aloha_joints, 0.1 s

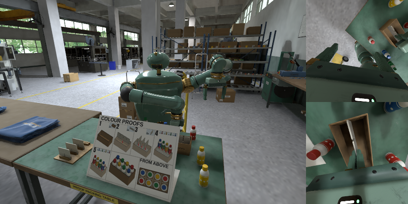R joints 109 6 -101 82 -110 97 -16, 501 18 935, 0 -1 -100, -87 49 0, 2. L joints 150 51 -115 103 163 -121 89, 447 274 1147, 0 0 -100, 0 -100 0, 110. Torso joints 268. Base. Camera 1319 -252 1432, -94 16 -31, 17 99 -1
[2.610, 0.885, -2.015, 1.798, 2.848, -2.109, 1.552, 1.00, 1.896, 0.109, -1.770, 1.432, -1.921, 1.700, -0.277, 0.02, 0.268, 0.000, 0.000, 0.000]

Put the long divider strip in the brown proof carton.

[2.610, 0.885, -2.015, 1.798, 2.848, -2.109, 1.552, 1.00, 1.885, 0.108, -1.774, 1.430, -1.925, 1.691, -0.273, 0.04, 0.268, 0.000, 0.000, 0.000]
